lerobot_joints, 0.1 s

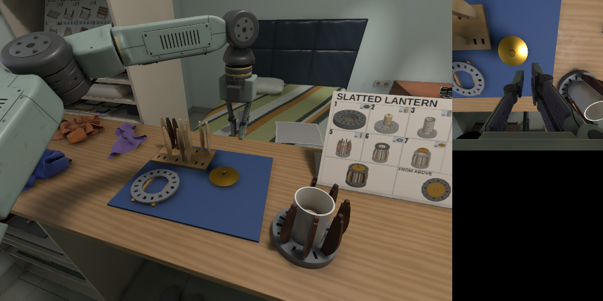R joints -16 114 90 79 66 95 -56, 737 -252 984, 0 0 -100, -14 -99 0, 13. Torso joints 617. Base. Camera 232 -313 1265, 81 16 -57, 17 -98 -2
{"j1.pos": -16.0, "j2.pos": 114.3, "j3.pos": 89.5, "j4.pos": 78.8, "j5.pos": 66.1, "j6.pos": 94.7, "j7.pos": -55.9, "grip.pos": 10, "t1.pos": 617.5, "forward.pos": 0.0, "left.pos": 0.0, "turn_left.pos": 0.0}

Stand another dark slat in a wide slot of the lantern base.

{"j1.pos": -21.2, "j2.pos": 113.5, "j3.pos": 89.8, "j4.pos": 76.8, "j5.pos": 67.4, "j6.pos": 95.5, "j7.pos": -49.1, "grip.pos": 10, "t1.pos": 617.4, "forward.pos": -0.2, "left.pos": 0.0, "turn_left.pos": 0.0}
